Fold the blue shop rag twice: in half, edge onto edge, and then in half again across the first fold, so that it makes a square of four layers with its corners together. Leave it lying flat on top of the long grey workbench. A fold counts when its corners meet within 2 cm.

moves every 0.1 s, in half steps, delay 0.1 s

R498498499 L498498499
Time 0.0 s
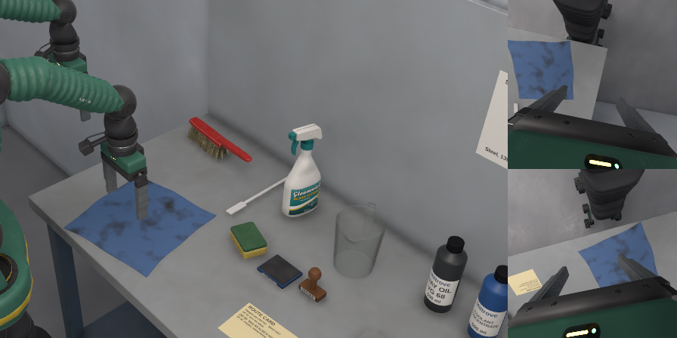C537 R440764561500600500433500574110e391657512 L396751637500600500433500574110e336662591

B504497502
B513490507
R503498499 B522483512
B524482512
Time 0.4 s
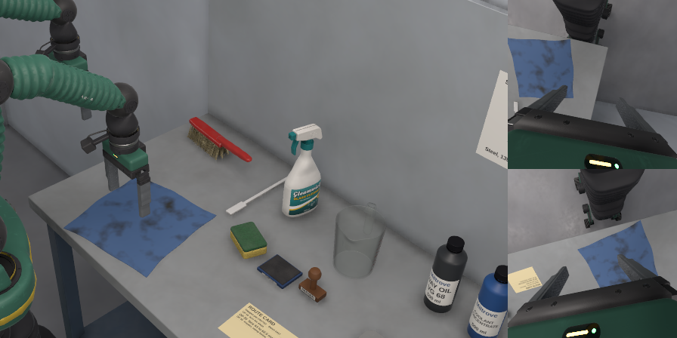C537 R444763564501600500431501573110e398658514 L398751640501600500432501573110e341662592

B516488508
hold
hold
L475490497
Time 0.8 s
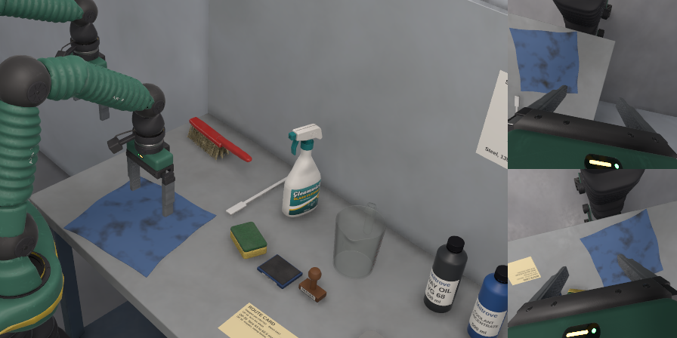C537 R452764564499600500431499572110e403657515 L405751640499600500431499572110e346662592

hold
hold
hold
hold
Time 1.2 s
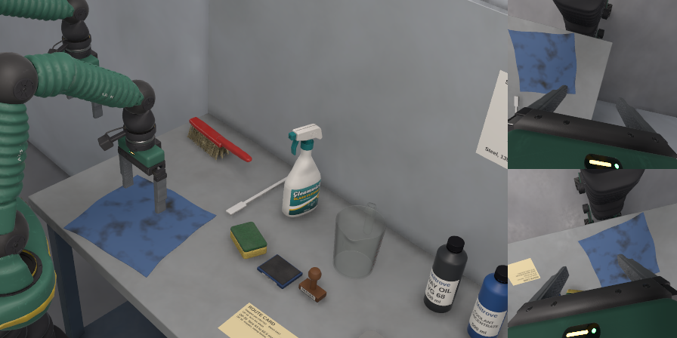C537 R450764566500600500431500572110e403658515 L403751641500600500431500572110e345662592

hold
hold
hold
R508498514500510500460 L513502500500510500460
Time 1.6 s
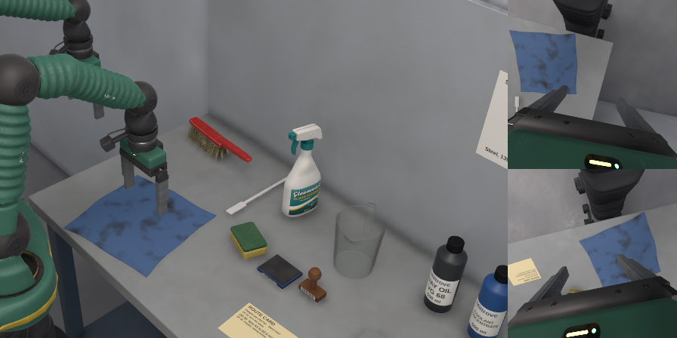C537 R450763565500600500431500572110e403657515 L403751640500600500431500572110e345662592

R518500528500520500460 L530506500500520500460
R527506542500528500460 L543514499500528500460
R531510550500534500460 L549524499500534500460
R534514553500536500460 L549532499500536500460
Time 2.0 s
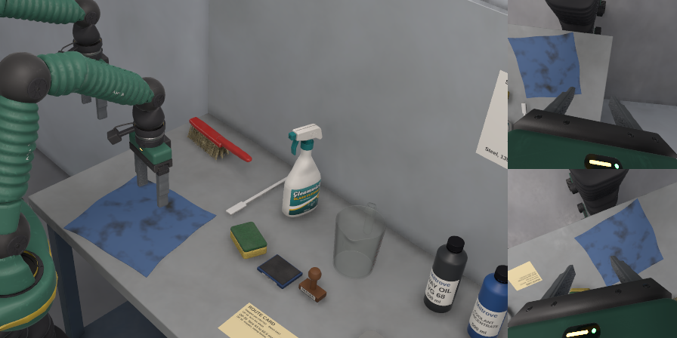C537 R455765573499600499446500584066e408660522 L411754640499600500446500584063e351665595

R535516551501536498462 L545538499498536499465
R531520550501538498500 L541540498499538497500
R529522549501538498500 L539542499501538498500
R530526547500538500500 L535544498501536498500
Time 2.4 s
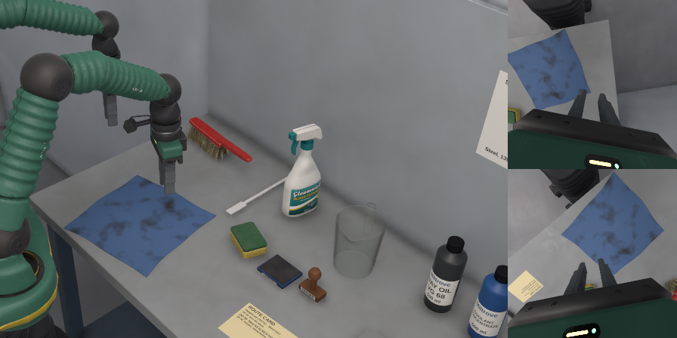C537 R462770584500600499471501596028e415667533 L421763640499600499471501596028e358671600

R530530545500536500500 L535546498501536498500
R528532545501536498500 L534548500501538498500
R527534544501536498500 L532548499500538500500
R527536544501538498500 L529548498500536500500
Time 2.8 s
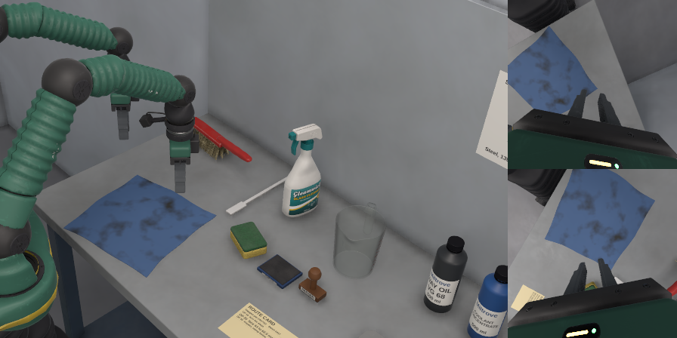C537 R469777594499600498498502600028e420676543 L428774640499600499498501600028e365678605

R525538541501538498500 L529548498501536498500
R526540539501536498500 L529550498499538497500
R525542537501536498500 L526552499498538499500
R524546534501536498500 L524552498500536500500
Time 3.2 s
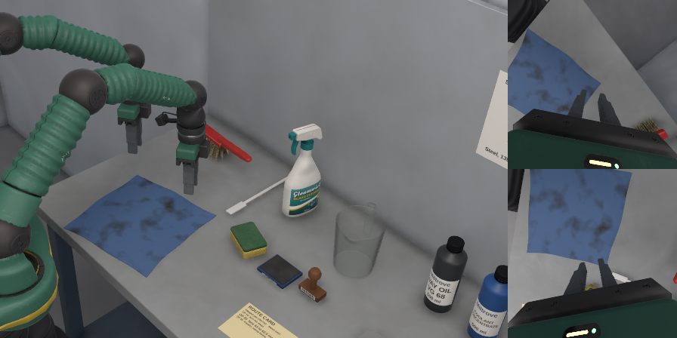C537 R475786603499600498525503597028e425687552 L435786640499600498525502597028e371686609

R520548533503538499500 L522552499501536498500
R519550530503538499500 L522552498501538498500
R516548527501536498500 L520552499501536498500
R512540519501528498500 L514542497500528500500
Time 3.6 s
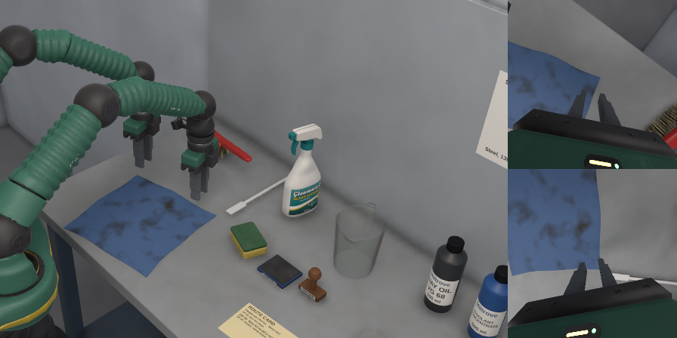C537 R479797609499600498550502586028e429699559 L440797640499600498550502586028e376695612

R507528511501520498500 L507528498500520500500
R502512505 L503512499501510498500
hold
R498496499502500501500 L497496497
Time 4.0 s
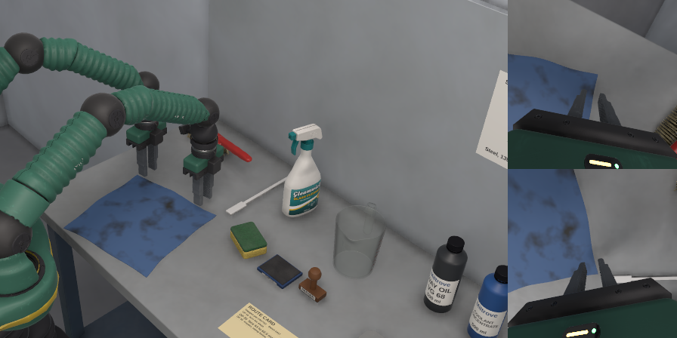C537 R481802611499600498558502581028e430703560 L441802640499600498558502581028e377698613

hold
hold
hold
R497496497
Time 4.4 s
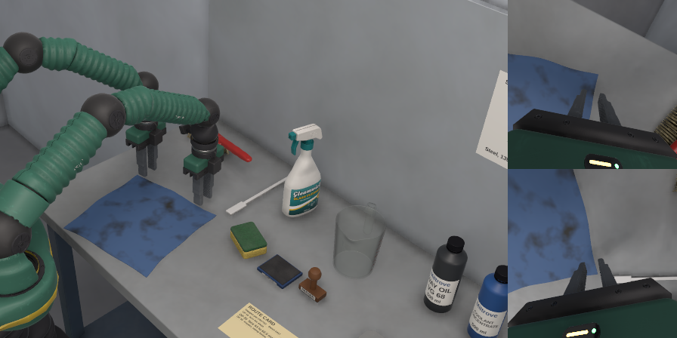C537 R481802611499600499558502581028e430704560 L441802640499600498558502581028e377698613

R496494494 L496494499
hold
R499494497
L499496497
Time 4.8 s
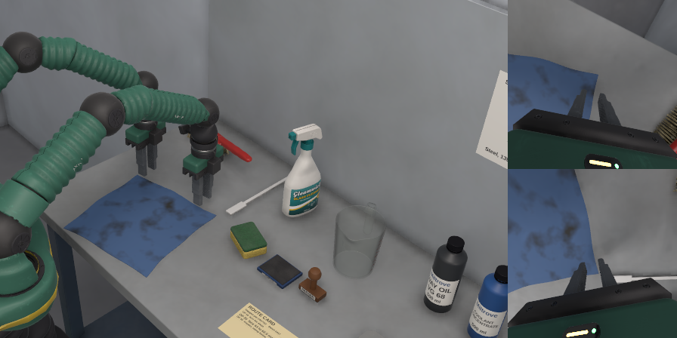C537 R480801611499600499558502581028e430703560 L441801640499600498558502581028e377697613

hold
hold
R496520499 L496520499
R496542499 L494540498
R496542499 L494542498
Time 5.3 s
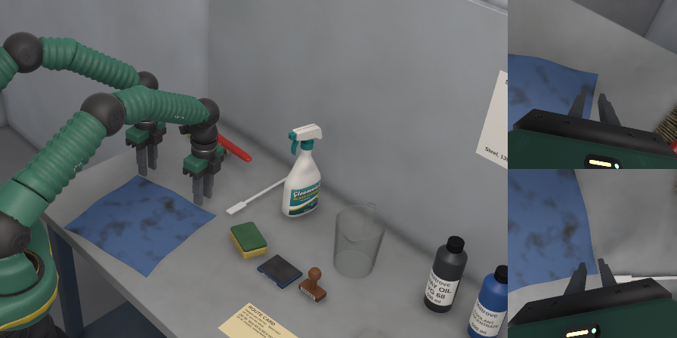C537 R480804611499600499558502581028e430705561 L440804640499600498558502581028e378700614

R499530497 L498528499
R499518497 L499518497
R497510497501500498487 L498510495500500500487
R494502493 L495504492
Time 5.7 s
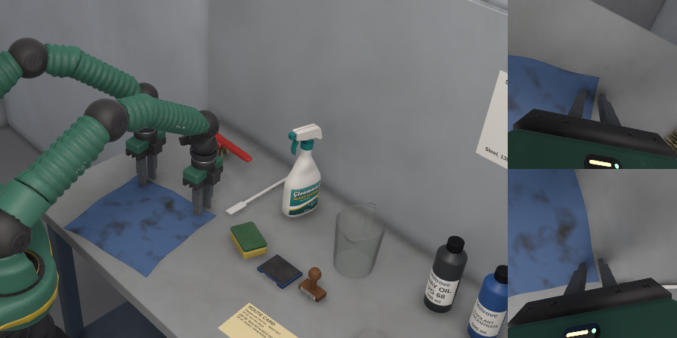C537 R480811611499600498558502581028e431708562 L440811640499600498558502581027e379702614

R491500488500500500476 L491500488500500500480
R492500486 L490500488
R491502488 L491500490
R493500491 L494500493
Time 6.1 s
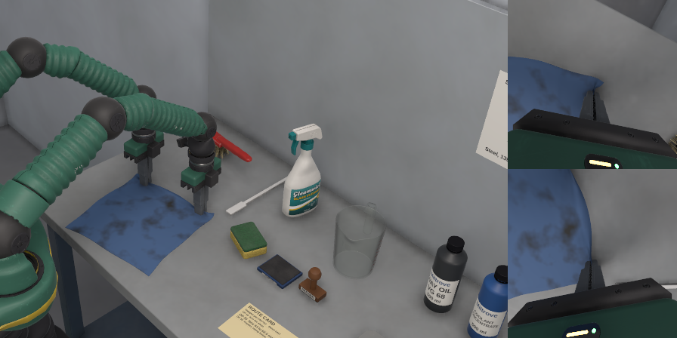C537 R479811609499600499558502581003e430705561 L439811638499600498558502581002e378700613

hold
hold
hold
R497486497 L498484495
R495468492 L495468492
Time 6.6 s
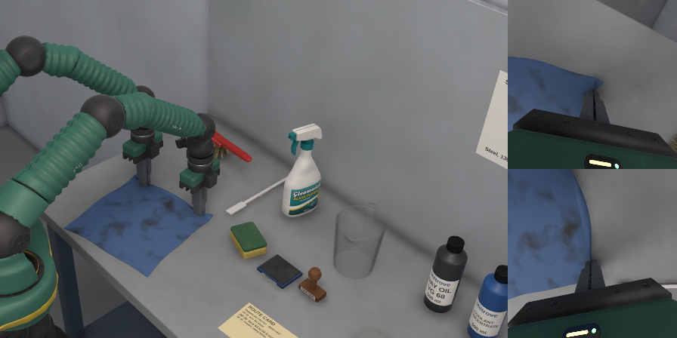C537 R478810608499600499558502581003e430704561 L439810637499600498558502581002e378699613

R488450481 L486450480
R476440466 L476440468
R465440451 L465438451
R458446440 L456446439
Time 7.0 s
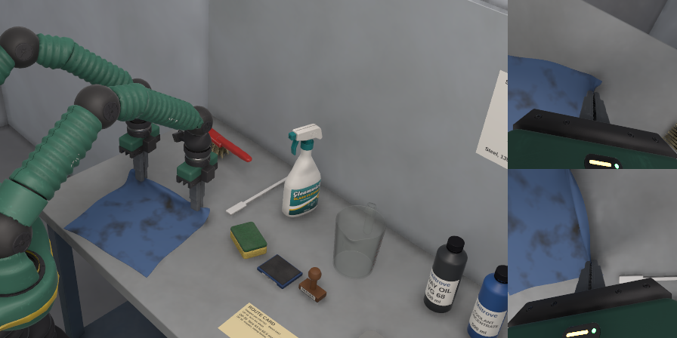C537 R475801604499600499558501581003e425691556 L436801633499600499558502581002e373688609

R457460437498500499500 L457460437500500500500
R461472443 L463474444
R476486466 L478486466
R491494488 L491494488
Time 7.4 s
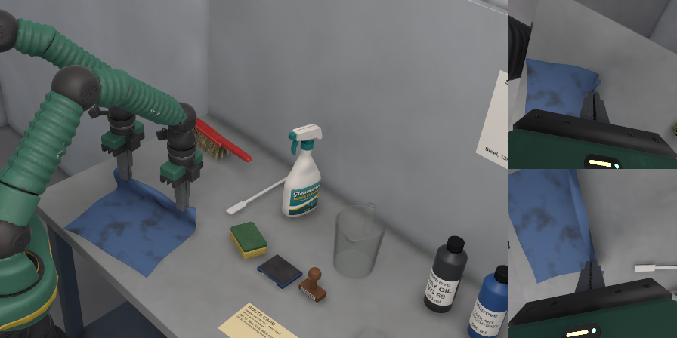C537 R467793592500600499558501581003e419680549 L427793621500600499558501582002e367678603

hold
hold
hold
hold
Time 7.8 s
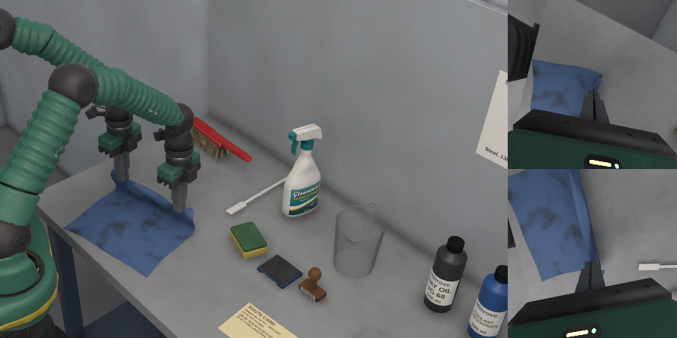C537 R467794592499600498558502581003e419680550 L427793621499600498558502582002e367678603

hold
R496496494 L496496494
R479492469 L479492469502500501500
R462488441503500499500 L460488441
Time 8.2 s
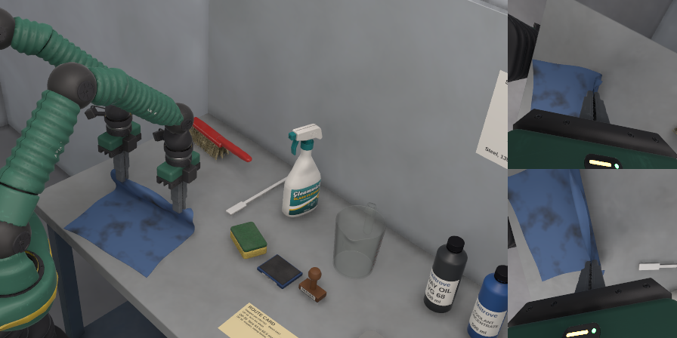C537 R466793591499600498558502581003e418678548 L427793620499600499558502582002e366677602

R447492419 L444492420
R439500410 L439500410
R441516412 L443516413500500500500
R448528421 L448528421
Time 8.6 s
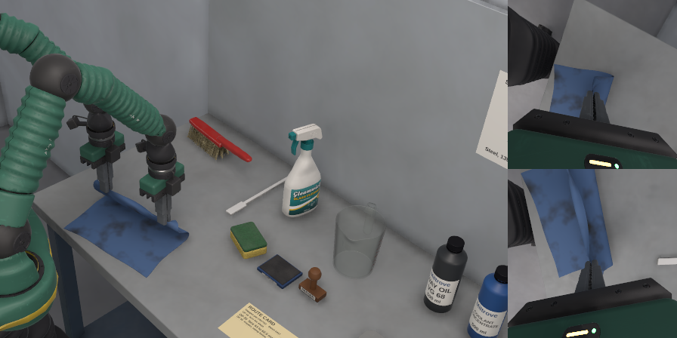C537 R455793574500600500558500582003e412669538 L415793603500600500558500582002e360669593

R456538435 L454538434
R464542446500500500500 L462544446500500500500
R474544461 L473546462
R482542474 L482542474
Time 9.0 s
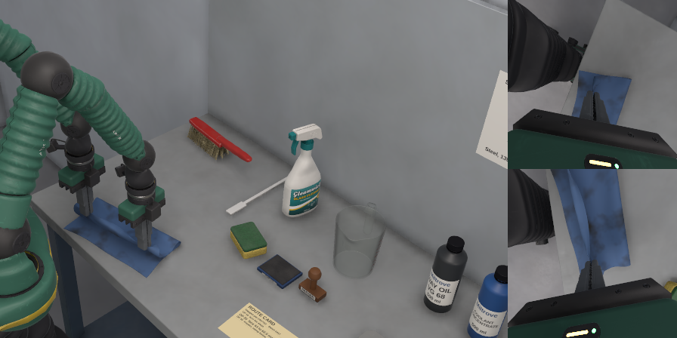C537 R446802561500600500558500581003e413668537 L407802590500600500558500582002e363669589

R490534488 L490534488
R493526495500500500512 L494526493500500500512
R495512496 L495514496
R494502493500500500515 L494502493501500498522
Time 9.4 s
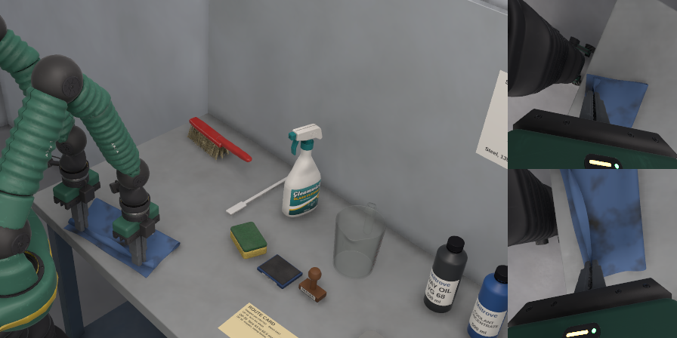C537 R445809559500600500558500582015e416671539 L405809587499600500558500582011e367672588

R493496491 L493496491
R491494490 L493492491
R492478493 L492478493
R494464493 L494464493
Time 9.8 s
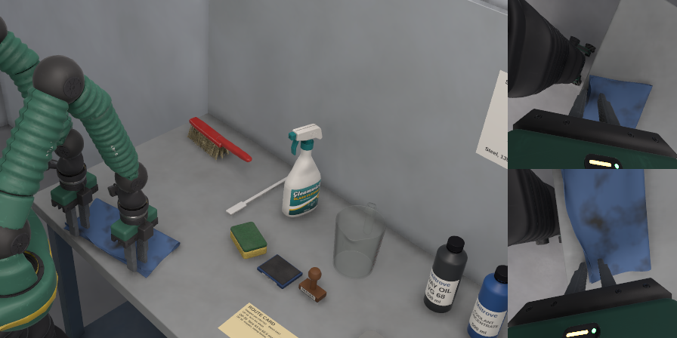C537 R443809557500600500558500582026e415669537 L404809586500600500558500582026e366671587

R495470496e489484477 L495470496
Re509494480
Re519498483
R497490497500494500505 L500496504497506501504
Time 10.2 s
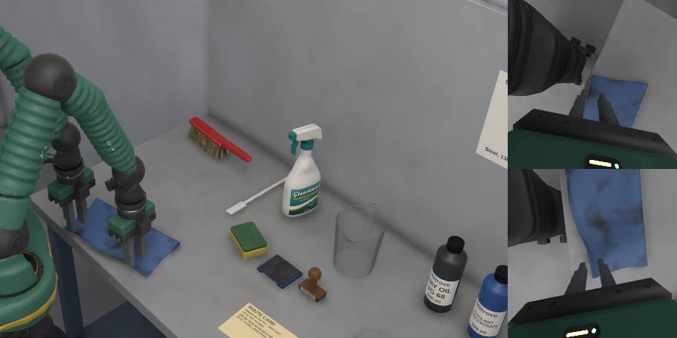C537 R443804556500600500558500582026e415667533 L403804585500600500558499582026e363669586

R489474490501480498500e492482469 L497488514498520499500
R474462488499468497500 L493480525497530497500
R461462496499462497500 L492478529497534497500
R452470510499460497500 L492478533494534498500
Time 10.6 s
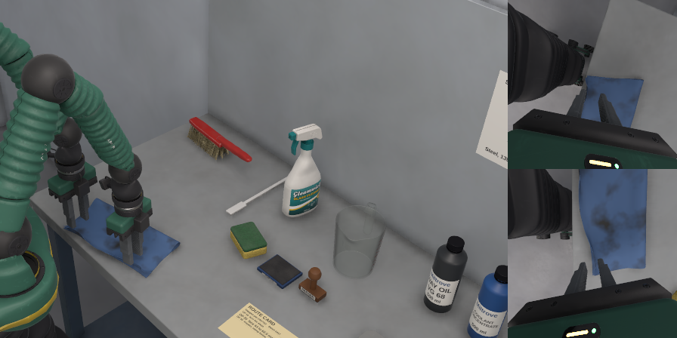C537 R440799555501600500544500590026e411663526 L403802589501600498570501572030e359668591

R450480520499462497500 L496482535494536498500
R450488526499462497500 L495484537496536499500
R450492531499460497500 L496486535496536499500
R452494533499460497500 L496486535497536497500
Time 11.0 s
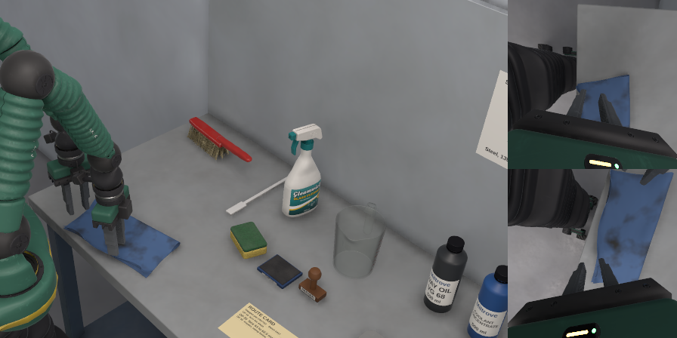C537 R430796559504600500516500599031e405661525 L402798596501600495586502551030e354667598

R453496534499462497500 L496486535495536496500
R455500535498462499500 L498488535494536498500
R456502537498462499500 L500490536496536499500
R458502538501460498500 L500492536497536497500
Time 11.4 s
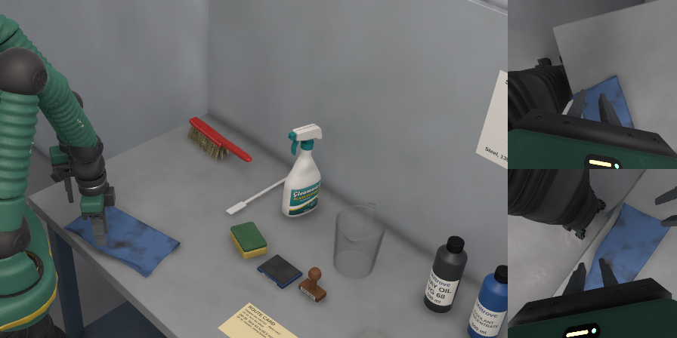C537 R420796567506600499488501599031e402662529 L402796604501600491596502527030e350669605

R458502538501460498500 L500492536497536497500
R458504540499462497500 L500494534496536499500
R461504541499462497500 L502496535496534499500
R463506542501460498500e506514525 L506500536495534496500
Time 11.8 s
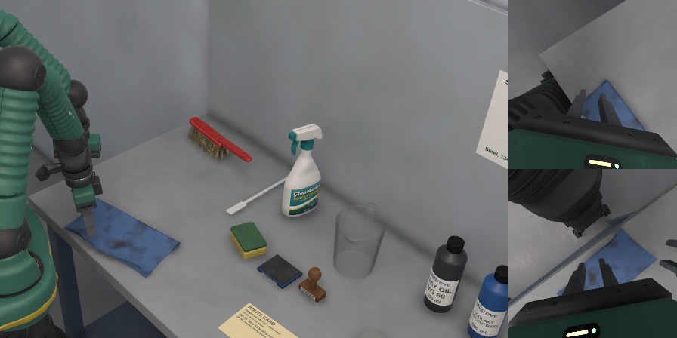C537 R412797576508600500460503592031e399664534 L402795612500599488600500500030e348672612

R463508542501460498500e516516527 L508502535495536496500
R465508543501462498500e515518529 L511508528497536497500
R467508543499462497500e512520532 L517514517496536499500
R469508544499462497500e512522532 L521518501496536499500
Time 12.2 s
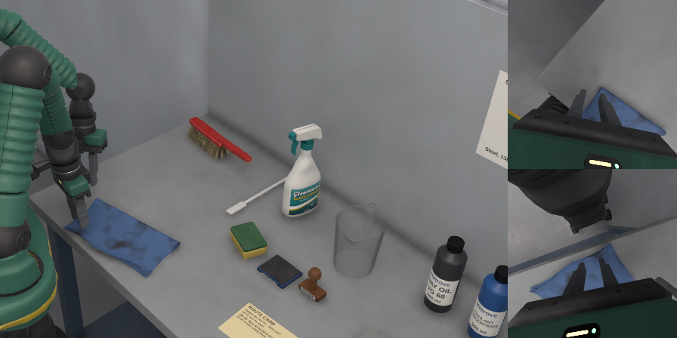C537 R404799585509600502435504576031e402667540 L404797619498599485597498474030e348678620

R470508547501462498500e511524534 L521518484497534497500
R474508542500464500500 L517514476497530497500
R480506531500472500500 L513508477499524497500
R489502519501484498500 L506504483499516497500
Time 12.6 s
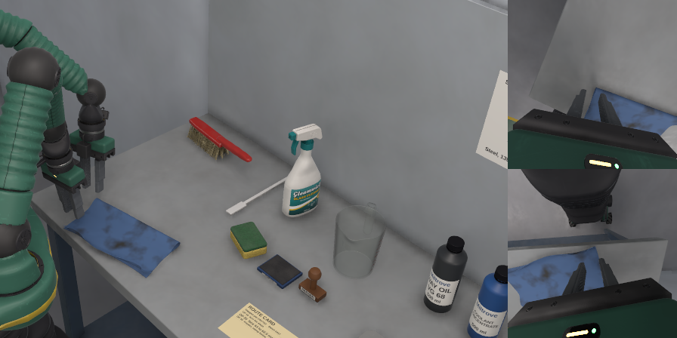C537 R399801595509600503417506556031e404672547 L408801616495598482588495452030e352683623

R495500507503494499500
R498498499502498501500 L500496496
hold
hold
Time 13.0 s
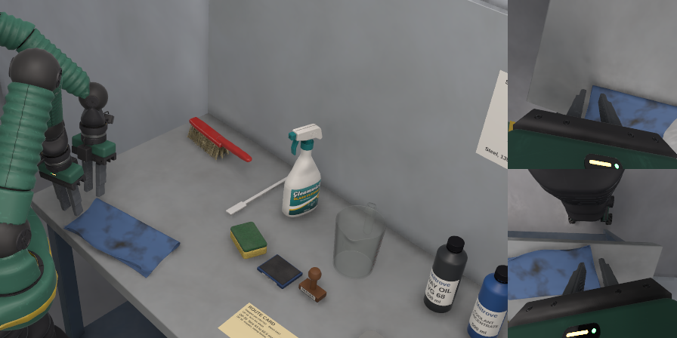C537 R398802597509599504415506552031e404672547 L409801615495598482585494448030e352683623

L501498498
hold
R501498496
L501498496
hold
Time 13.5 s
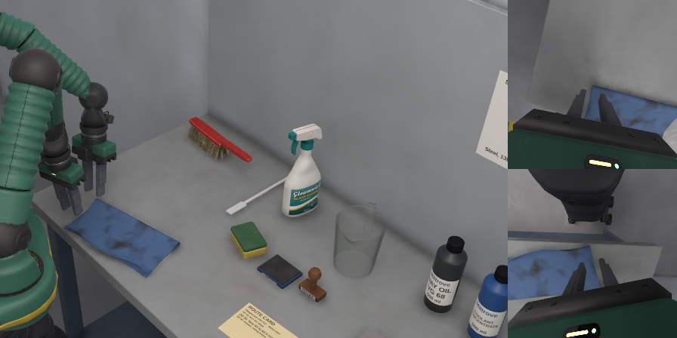C537 R398802597509599505415506552031e404672547 L409801615496598482585494448030e352683623

R501496498
hold
hold
hold
Re516506502
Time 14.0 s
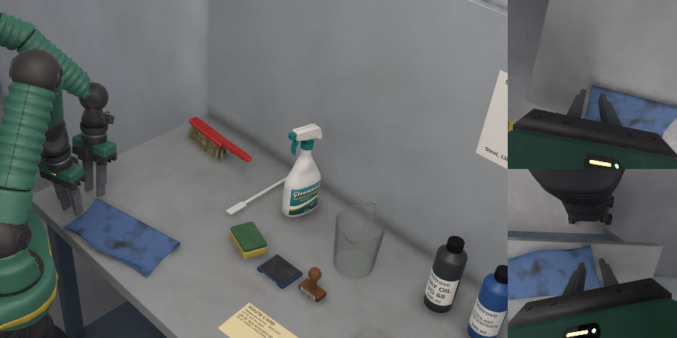C537 R398802597509599505415506552031e404672547 L409802615496598482585494448030e353683623

Re525508501
R501502496e523510502 L501500496
R506520496503500499500 L500518489497500503500
R508536496505500498500 L497536484493500506500
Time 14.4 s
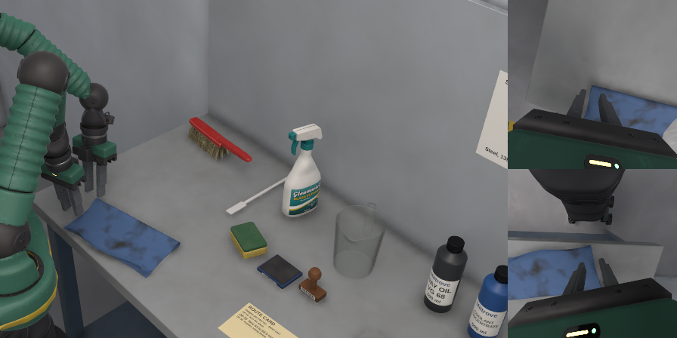C537 R399804597510599505415506552031e407674548 L409803614495598481585495448030e353685623

R506536496 L497538486493500506500
R501528496 L498528493
R499516497 L499516497
R500510496503500499486 L500508496501500498486
